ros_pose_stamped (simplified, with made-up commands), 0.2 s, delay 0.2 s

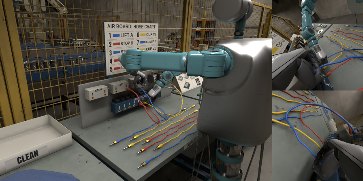R 558 -16 49, 38 -1 -93, 1 100 -1, 0, tips 18 37 105, 20 51 106, 7 44 64. L 553 92 180, 2 0 -100, 1 100 0, 0, tips 19 -37 106, 19 -52 108, 7 -45 64. Base. Camera -265 934 541, 68 -67 -30, -70 -71 0
right_pose: {position: {x: 0.5578, y: -0.0160, z: 0.0490}, orientation: {x: 0.002, y: 0.981, z: -0.006, w: 0.192}}
right_gripper: {position: 0.0000}
right_thumb: {thumb_x: 0.0183, thumb_y: 0.0374, thumb_z: 0.1052}
right_index: {index_x: 0.0195, index_y: 0.0513, index_z: 0.1064}
right_middle: {middle_x: 0.0066, middle_y: 0.0442, middle_z: 0.0645}
left_pose: {position: {x: 0.5532, y: 0.0920, z: 0.1795}, orientation: {x: 0.006, y: 1.000, z: 0.001, w: 0.008}}
left_gripper: {position: 0.0000}
left_thumb: {thumb_x: 0.0186, thumb_y: -0.0372, thumb_z: 0.1062}
left_index: {index_x: 0.0194, index_y: -0.0524, index_z: 0.1080}
left_middle: {middle_x: 0.0068, middle_y: -0.0446, middle_z: 0.0640}
base: {forward: 0.0000, left: 0.0000, turn_left: 0.000}

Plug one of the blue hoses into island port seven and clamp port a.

right_pose: {position: {x: 0.5492, y: -0.0153, z: 0.0641}, orientation: {x: 0.002, y: 0.981, z: -0.006, w: 0.192}}
right_gripper: {position: 0.0101}
right_thumb: {thumb_x: 0.0170, thumb_y: 0.0283, thumb_z: 0.1067}
right_index: {index_x: 0.0176, index_y: 0.0648, index_z: 0.1080}
right_middle: {middle_x: 0.0057, middle_y: 0.0435, middle_z: 0.0738}
left_pose: {position: {x: 0.5448, y: 0.0916, z: 0.1939}, orientation: {x: 0.005, y: 1.000, z: 0.001, w: 0.008}}
left_gripper: {position: 0.0106}
left_thumb: {thumb_x: 0.0179, thumb_y: -0.0291, thumb_z: 0.1075}
left_index: {index_x: 0.0174, index_y: -0.0646, index_z: 0.1073}
left_middle: {middle_x: 0.0062, middle_y: -0.0439, middle_z: 0.0730}
base: {forward: 0.0004, left: 0.0000, turn_left: 0.000}
